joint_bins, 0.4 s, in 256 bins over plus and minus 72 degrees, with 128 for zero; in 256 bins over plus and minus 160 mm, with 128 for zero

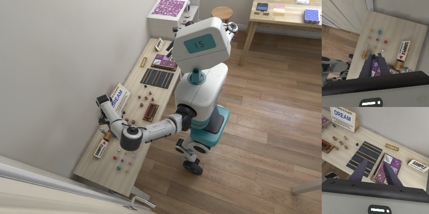R joints 112 91 -88 133 -83 69 15, 423 -284 209, 56 32 -77, 50 -87 0, 59. L joints -28 128 27 101 -68 96 150, 383 439 181, -19 29 -94, 83 56 0, 21. Torso joints 330. Base. Camera -173 625 1181, 35 -40 -85, -86 -49 -12

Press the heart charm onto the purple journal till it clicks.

128 128 128 128 128 128 128 117 128 128 128 128 128 128 128 29 128 128 128 111
